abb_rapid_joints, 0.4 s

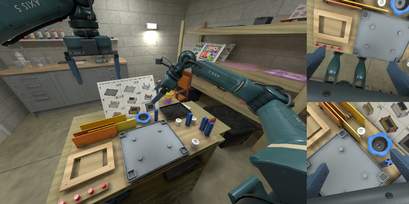R joints 84 59 -64 100 -81 75 -20, 522 -221 291, 34 48 -80, 86 -51 6, 110. L joints 116 2 -81 53 -74 113 -123, 493 0 416, 0 0 -100, 0 -100 0, 110. Torso joints 407. Base. Head -23 33. Camera 111 -35 536, 77 -33 -54, -39 -92 0
T_ROB_R: MoveAbsJ [83.8,59.4,-64.2,100.2,-80.7,75.3,-19.9], vmax, fine, tool0;
T_ROB_R: g_MoveTo 110.0;
T_ROB_L: MoveAbsJ [116.1,1.8,-80.9,53.1,-73.7,112.9,-123.3], vmax, fine, tool0;
T_ROB_L: g_MoveTo 110.0;
Set_torso [407.1];
Set_base [0.0,0.0,0.0];
Set_head [-22.9,32.8];

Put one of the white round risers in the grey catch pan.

T_ROB_R: MoveAbsJ [83.5,59.3,-65.9,97.9,-81.8,78.7,-19.0], vmax, fine, tool0;
T_ROB_R: g_MoveTo 70.0;
T_ROB_L: MoveAbsJ [116.1,1.8,-80.9,53.0,-73.7,112.9,-123.3], vmax, fine, tool0;
Set_base [0.2,0.2,0.0];
